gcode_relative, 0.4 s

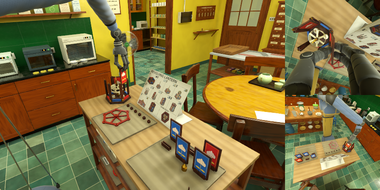R 919 11 280, 5 -5 -100, 38 -92 7, 0, tips 0 -11 176, 15 10 178, -15 11 177. Base. Camera 307 -1088 679, 52 72 -45, 80 -60 -5

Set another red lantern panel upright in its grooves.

G91 G1 X1.0 Y-0.6 Z-60.9 A0.4 B0.3 C0.0 S0.6
M100 (thumb) 0.0 -10.6 5.0
M100 (index) 0.0 8.7 4.2
M100 (middle) 0.0 6.9 3.2
